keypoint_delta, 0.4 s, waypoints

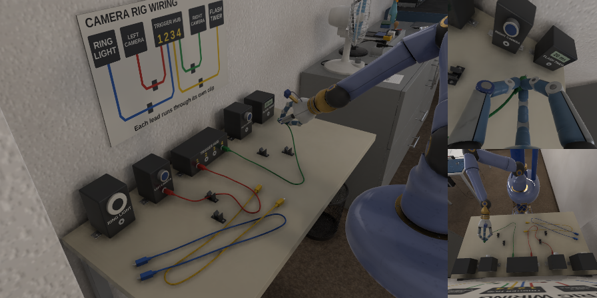R 190 587 1106, -55 59 59, 72 -3 70, 5, tips 0 -12 144, 5 2 141, -11 8 145. Base. Camera 1456, -2 54 84, 100 5 0

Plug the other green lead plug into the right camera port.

R454529542453484431434488433t499513493i498499499m512484489
